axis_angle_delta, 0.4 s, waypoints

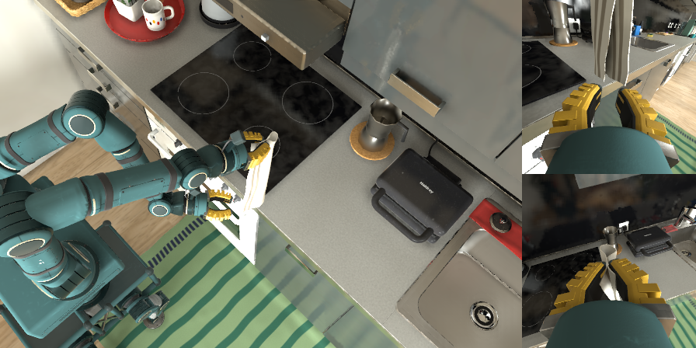R 580 -345 1283, 92 -20 -34, -21 -98 1, 1. L 506 -297 953, 70 -70 -14, -71 -70 -7, 23. Camera 170 -710 2226, 34 30 -89, 71 -71 3

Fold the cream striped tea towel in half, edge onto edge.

right position: 0.0 0.0 0.0
left gripper: 2.1
